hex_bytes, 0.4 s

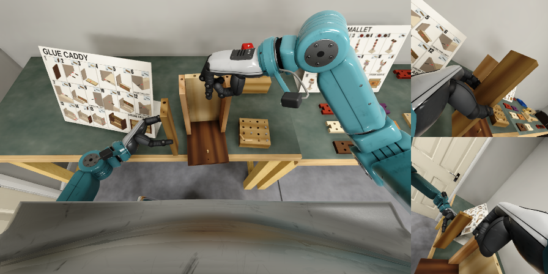R 12 320 280, -34 94 3, -88 -33 34, 0, tips 21 44 80, 18 48 124, 6 44 75. L -115 491 279, 99 14 6, 6 0 -100, 53, tips 15 -12 124, 20 -80 125, 4 -80 126. Base. Head 0 62. Camera 1473, 0 88 47, 100 0 0

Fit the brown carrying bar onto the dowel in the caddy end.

800800800800800800FFF8008008008008008008008008008778B8AC47FA84D8119A2800800800800800800800800800800800800800800
